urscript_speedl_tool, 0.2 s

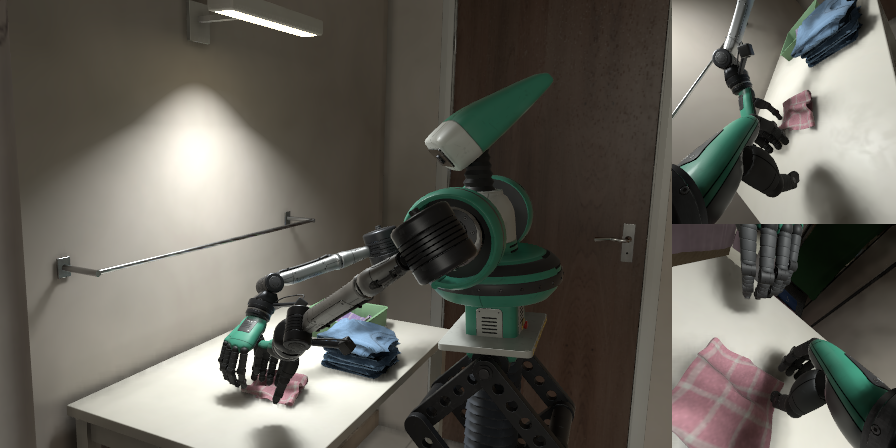R -192 558 1291, -1 100 -1, -47 -2 -88, 32, tips 15 24 124, 21 70 125, 4 71 125, -12 71 121, -28 73 109. L -113 514 1143, -27 95 13, 14 18 -97, 44, tips 15 -17 124, 21 -76 126, 4 -76 126, -13 -77 121, -27 -78 109. Base. Camera 1414, 0 15 99, 100 -1 0

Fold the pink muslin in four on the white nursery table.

speedl(in_tool([-0.001, 0.006, 0.039, 0.00, 0.00, 0.00]), a=5) # right
rq_move(169) # right
set_thumb([0.000, 0.000, 0.000]) # right
set_index([0.000, 0.000, 0.000]) # right
set_middle([0.000, 0.000, 0.000]) # right
set_ring([0.000, 0.000, 0.000]) # right
set_little([0.000, 0.000, 0.000]) # right
speedl(in_tool([0.000, 0.000, 0.000, 0.00, 0.00, 0.00]), a=5) # left
rq_move(138) # left
set_thumb([0.000, 0.000, 0.000]) # left
set_index([0.000, 0.000, 0.000]) # left
set_middle([0.000, 0.000, 0.000]) # left
set_ring([0.000, 0.000, 0.000]) # left
set_little([0.000, 0.000, 0.000]) # left
set_base([0.000, 0.000, 0.00])
